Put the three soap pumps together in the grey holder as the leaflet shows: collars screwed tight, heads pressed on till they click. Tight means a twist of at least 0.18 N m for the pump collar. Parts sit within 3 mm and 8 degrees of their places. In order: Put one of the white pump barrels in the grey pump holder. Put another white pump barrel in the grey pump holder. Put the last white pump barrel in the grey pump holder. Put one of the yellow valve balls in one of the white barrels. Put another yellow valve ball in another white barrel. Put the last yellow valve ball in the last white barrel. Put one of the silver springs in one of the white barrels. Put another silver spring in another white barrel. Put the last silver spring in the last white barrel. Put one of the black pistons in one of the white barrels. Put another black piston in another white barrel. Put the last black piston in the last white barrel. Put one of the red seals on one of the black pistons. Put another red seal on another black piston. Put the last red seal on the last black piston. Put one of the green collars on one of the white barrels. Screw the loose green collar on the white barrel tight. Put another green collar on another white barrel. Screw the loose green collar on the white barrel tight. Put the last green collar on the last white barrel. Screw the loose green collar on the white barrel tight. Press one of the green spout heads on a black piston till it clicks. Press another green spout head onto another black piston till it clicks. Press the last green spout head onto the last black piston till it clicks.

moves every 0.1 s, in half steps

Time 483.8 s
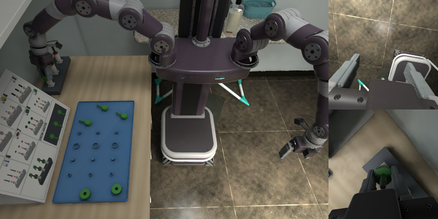C554 R360687432485596476414500551034e432600447 L640716349500600500400500500094e623603388

R502498502500530500500
hold
hold
hold
hold
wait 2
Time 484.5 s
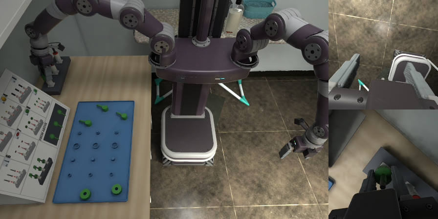C554 R360687432483596478422500562034e433598446 L640716349500600500400500500094e623603388

hold
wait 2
R502498502500528500500
R502498502500550500500
R504498502498536500500
hold
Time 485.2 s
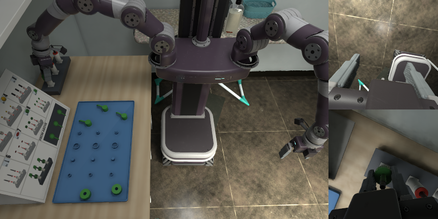C554 R360687433478596483439500579034e434596445 L640716349500600500400500500094e623603388

hold
R502498502500516500500
R502498500500532500500
R504498500500544500500
R504498502498550500500
